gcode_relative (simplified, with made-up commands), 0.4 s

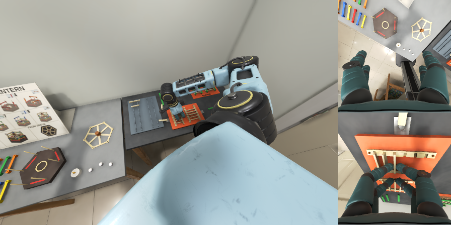R 303 -368 835, -26 -24 -94, 85 -51 -11, 4, tips 18 -10 131, 19 11 131, -19 10 131, -19 -9 131. L 533 249 1180, 0 0 -100, 0 -100 0, 112, tips 19 66 131, 19 -66 131, -19 -66 131, -19 66 131. Base. Head -47 57. Camera 102 -52 1430, 38 -40 -84, -73 -69 0

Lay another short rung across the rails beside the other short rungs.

T1 G91 G1 X9.8 Y4.7 Z25.5 A0.0 B0.0 C0.0 S10.0
T1 M100 (thumb) 0.0 -2.1 0.4
T1 M100 (index) 0.0 0.1 0.8
